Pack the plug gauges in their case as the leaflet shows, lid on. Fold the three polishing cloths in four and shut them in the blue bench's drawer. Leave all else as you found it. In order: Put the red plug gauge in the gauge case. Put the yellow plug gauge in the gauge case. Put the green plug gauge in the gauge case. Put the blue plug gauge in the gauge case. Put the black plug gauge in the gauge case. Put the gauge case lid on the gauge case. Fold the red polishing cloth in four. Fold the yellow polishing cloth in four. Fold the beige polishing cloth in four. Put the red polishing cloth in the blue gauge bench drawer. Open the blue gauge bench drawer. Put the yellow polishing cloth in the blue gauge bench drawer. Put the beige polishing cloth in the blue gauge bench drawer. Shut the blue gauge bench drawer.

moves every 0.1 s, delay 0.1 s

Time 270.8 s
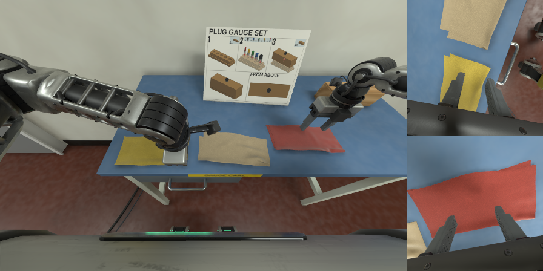C553 R606600332500600500600500495065e628527266 L488592306500595530499530405036e418535308 E500554

R501526500
R502531500
R501528500
R500517500
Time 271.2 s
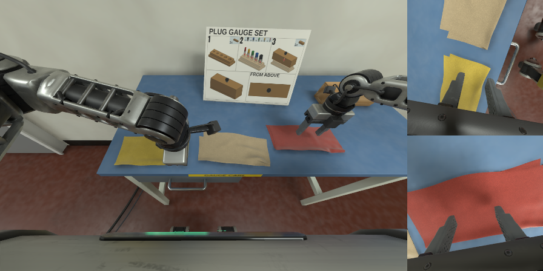C553 R606609332500600500600500495065e627530268 L488592306500595530499530405036e418535308 E500554

hold
R500500500
hold
R500500500
R500502500
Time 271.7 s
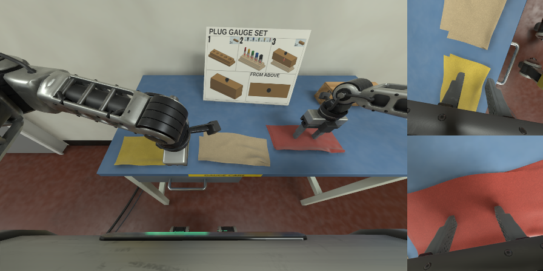C553 R606613332500600500600500495065e626531269 L488592306500595530499530405036e418535308 E500554

R500503500
R500504500
R500504500
R500505500
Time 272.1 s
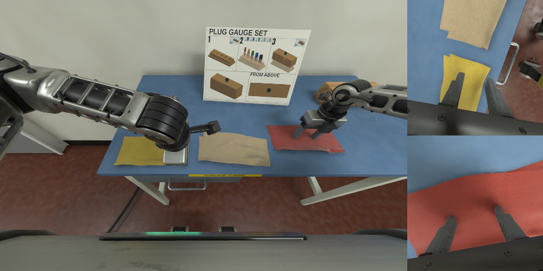C553 R606614332500600500600500495065e626531269 L488592306500595530499530405036e418535308 E500554

R500504500499500500491
hold
hold
hold
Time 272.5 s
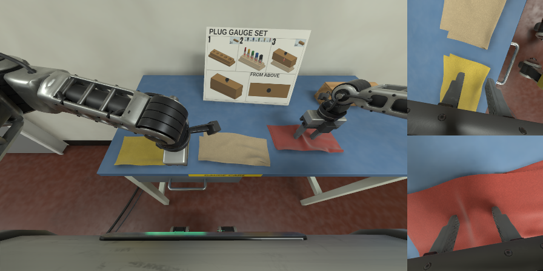C553 R606614333500600500600500495057e626531269 L488592307500595530499530405036e418535308 E500554

R500504499500500500492
hold
R501504499500500500492
hold
